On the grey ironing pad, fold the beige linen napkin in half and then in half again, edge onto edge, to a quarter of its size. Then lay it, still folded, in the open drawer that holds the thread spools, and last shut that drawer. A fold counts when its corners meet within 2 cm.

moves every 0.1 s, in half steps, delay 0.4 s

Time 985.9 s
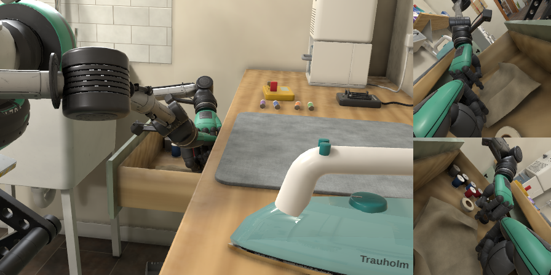C518 R499610516523597511535481592000t521544580i518548625m506544574r490540567l478539560e462535413 L501608540506596473498527596000t521456580i517453624m506457575r490460567l478461559e419575562

L498500501
L498500501
hold
hold
L500500500
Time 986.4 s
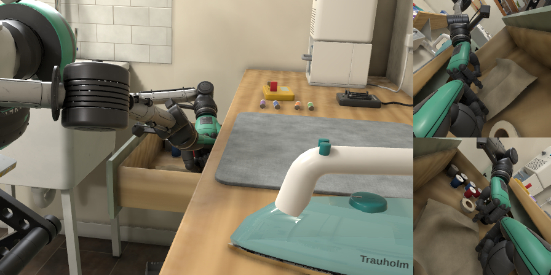C518 R499612518522597512537480591000t521544580i518548625m506544574r490540567l478539560e461539413 L501612540507596473498527596000t521456580i517453624m506457575r490460567l478461559e419576562

L500502500
hold
L500504500
hold
L500504500
hold
L499502498
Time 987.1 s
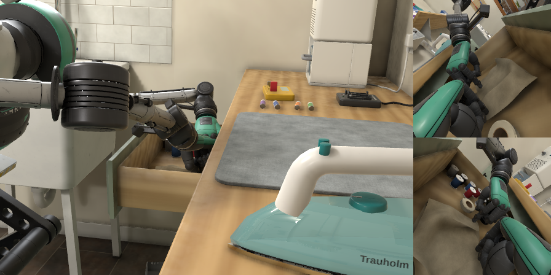C518 R499612518522597512537480591000t521544580i518548625m506544574r490540567l478539560e462539413 L501612540507596473498527596000t521456580i517453624m506457575r490460567l478461559e419576562

L499502498
L498504501
L498504501
hold
hold
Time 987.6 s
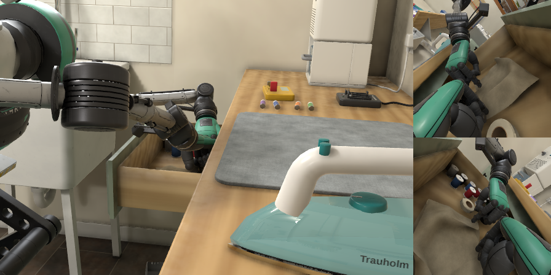C518 R499612518522597512537480591000t521544580i518548625m506544574r490540567l478539560e462539413 L501613540507596473498527596000t521456580i517453624m506457575r490460567l478461559e419576561

L500504500
Li500499500
R500502500 L500502500
R501508502e497514499 Li500498501
R501512502e497522499
R500512500e497524497 Li499497501
R500510500e497518499
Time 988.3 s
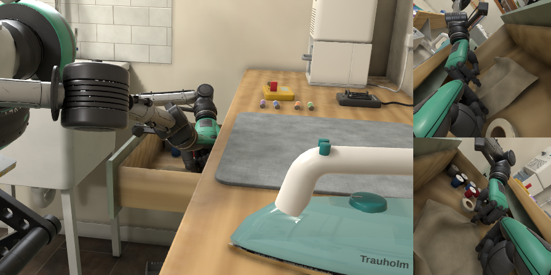C518 R499612518522597512537480591000t521544580i518548625m506544574r490540567l478539560e462539413 L501614540507596473498527596000t521456580i517453624m506457575r490460567l478461559e419576561

Re499510498
R500502500 L499504498
hold
L499502498
R500500500 Li500499500
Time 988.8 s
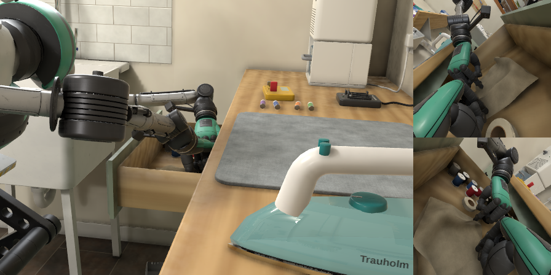C518 R499614518522597512537480591000t521544580i518548625m506544574r490540567l478539560e461544413 L501613541507596473498527596000t521456580i517452625m506457575r490460567l478461559e419576561

hold
R500502500
Li500501500
R500502500
R500502500 Li500500501
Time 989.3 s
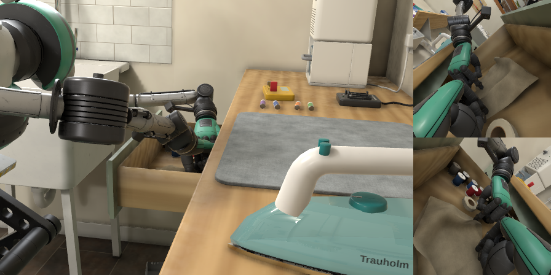C518 R499614518522597512537480591000t521544580i518548625m506544574r490540567l478539560e461544413 L501613540507596473498527596000t521456580i517452624m506457575r490460567l478461559e419576561

R500504500
hold
R500502500
R500502500i499500500
R500504500 Li499498501
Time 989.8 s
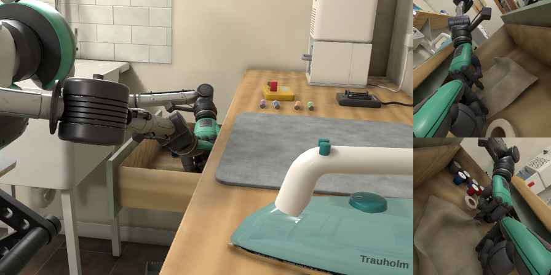C518 R499615518522597512537480591000t521544580i518548625m506544574r490540567l478539560e461545413 L501614540507596473498527596000t521456580i517453624m506457575r490460567l478461559e419576561

R500504500
Ri500501500
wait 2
R499502498
R500502494i499503501
R502502489
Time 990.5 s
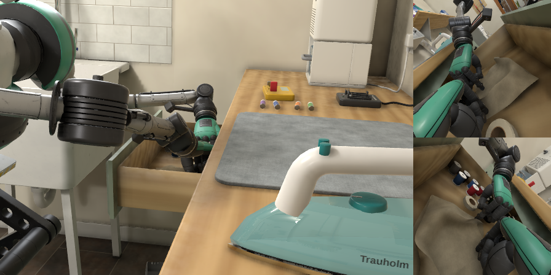C518 R499616518523597513537480591000t521544580i517547624m506544574r490540567l478539560e461545413 L501613540507596473498527596000t521456580i517452625m506457575r490460567l478461559e419576561

R503502486i499503501
R503502486i500501500
R501502487
R501502487
R503502486i500497499
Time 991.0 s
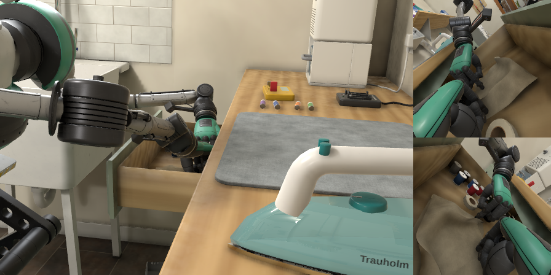C518 R499615517522597513537480591000t521544580i517548625m506544574r490540567l478539560e461545412 L501613540507596473498527596000t521456580i517452625m506457575r490460567l478461559e419576561

R503502486i500495499 Li500499500
R501502487 Li500500499
R502502489i500497499
Li500503499
Li500501500
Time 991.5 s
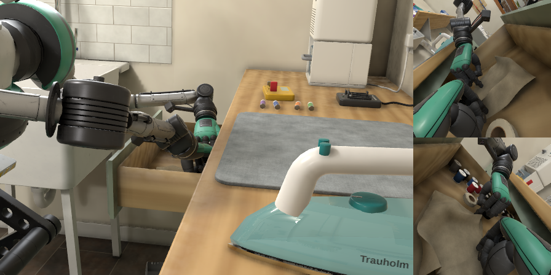C518 R499615514522597513537480591000t521544580i517550625m506544574r490540567l478539560e462545409 L501613540507596473498527596000t521456580i517452625m506457575r490460567l478461559e419576561

Li500503500
Li501505498
R499502496 Li501506498
R497502493i500501500 Li501503498
R498502488 Li500502499
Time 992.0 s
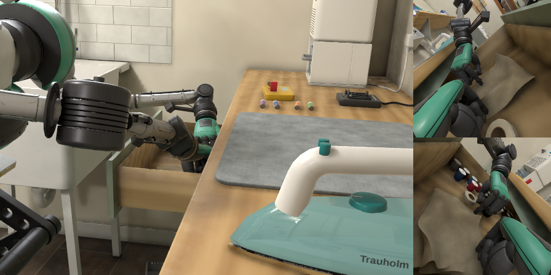C518 R500615512522597513537480591000t521544580i517547624m506544574r490540567l478539560e462544407 L501613540507596473498527596000t521456580i517452624m506457574r490460567l478461559e419576561

R500502487i499502501
R499502485i500501500 L500502500i500502499
R497502486i499502501
R498502488i499502501 Li500503499
Ri499503501
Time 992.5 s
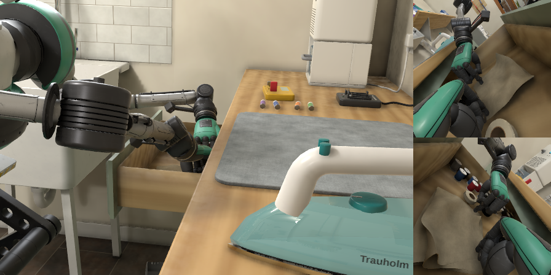C518 R499616511522597513537480591000t521544580i517546624m506544574r490540567l478539560e462544405 L501614540507596473498527596000t521456580i518456622m506457575r490460567l478461559e419576561

Ri500501500 Li501504498
Ri500499500 L501504502
hold
L500500500
Ri500498499
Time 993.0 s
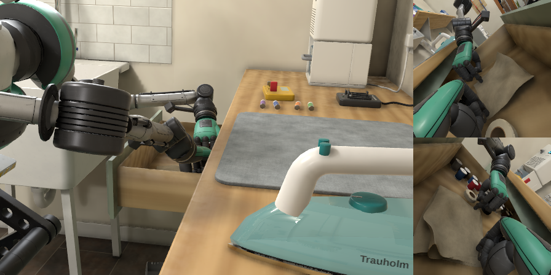C518 R499615508522597513537480591000t521544580i517550625m506544574r490540567l478539560e463544402 L501614540507596473498527596000t521456580i518458622m506457575r490460567l478461559e419576561

R502500499 L500502500
R500490500i500498499
R498480501497500499500e500500494
R494472502497496497500e499504492
R489470504494494496500e499506492
R484470504493492492500e500504494 L500502500
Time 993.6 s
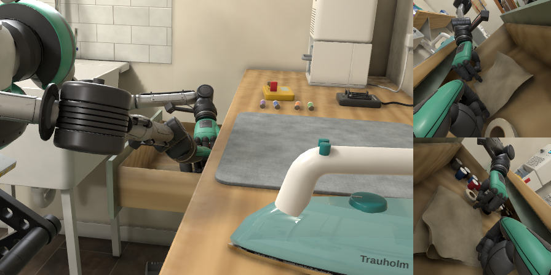C518 R499615508522597512537480591000t521544580i517548624m506544574r490540567l478539560e463544402 L501614540507596473498527596000t521456580i519460621m506457575r490460567l478461559e419576561

R484472504493492492500e500508496
R486470503e500512494 L500504500i500501500
R490470502e497514493
R492472501e498512494 L500502500
R496476501e499508496
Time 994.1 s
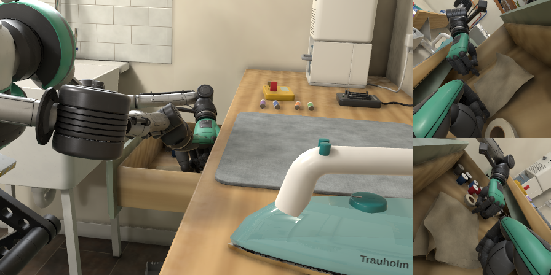C518 R496608509526596509532482593000t521544580i517548624m506544574r490540567l478539560e463545401 L501614540507596473498527596000t521456580i519460621m506457575r490460567l478461559e419576561

Li499500500
R500496500
Li499499500
L500502500
L500496500i499498501
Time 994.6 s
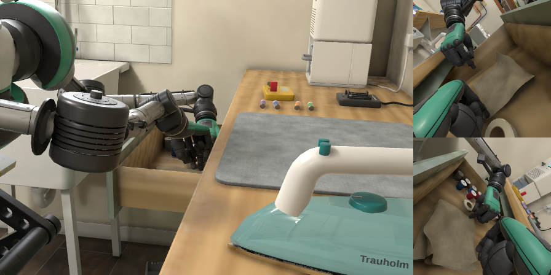C518 R494601509527596509530483594000t521544580i517548624m506544574r490540567l478539560e463548399 L501614540507596473498527596000t521456580i519461621m506457575r490460567l478461559e419576561

R501504497497498499500e498508501 L500482500
R502506495e497514499 L495468498
R504510492497496497500e496518495 L482456487502502499500i499495502
R504512492497494497500e496516495 L470456477504502499500i499494502
R502512495496492495500 L461462470505502496500i499495502
R502510495496492495500 L454470464507502495500i500499501
R502510495494494496500 L453474460507502497500
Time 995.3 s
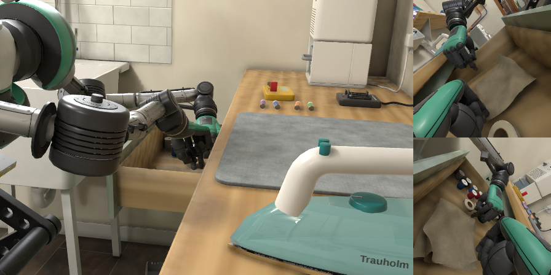C518 R494602509528596508529484594000t521544580i517548624m506544574r490540567l478539560e462549399 L501611540507596473498527596000t521456580i518459622m506457575r490460567l478461559e419575562

R504510494494494496500 L454478457506502498500i500499500
R503510497496494495500 L455488455506504498500i500499500
R505510496497494497500 L455496453506504500500
R505510496497494497500 L455498453504502500500
R507512495497496497500 L455498453504502500500
